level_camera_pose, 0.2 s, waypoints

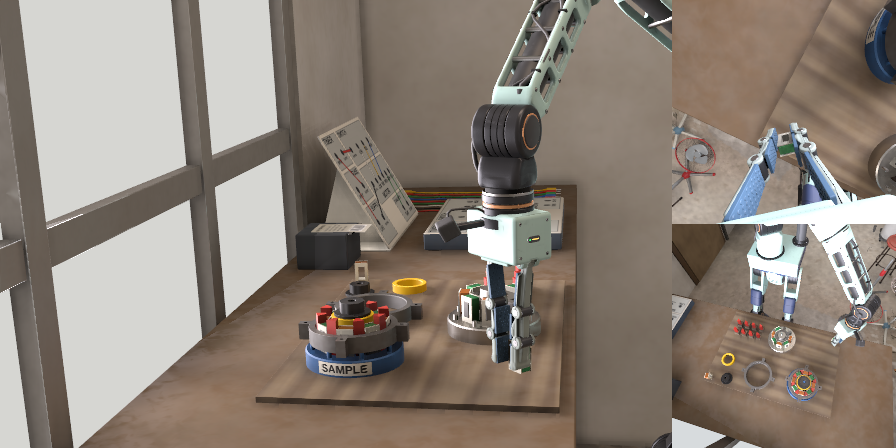R 199 423 1194, -1 100 0, -50 0 87, 23. Base. Camera 495, -1 20 98, 100 6 0
R550606549499600500450500587023 B500500500

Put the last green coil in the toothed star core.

R553603559500600500425500566012
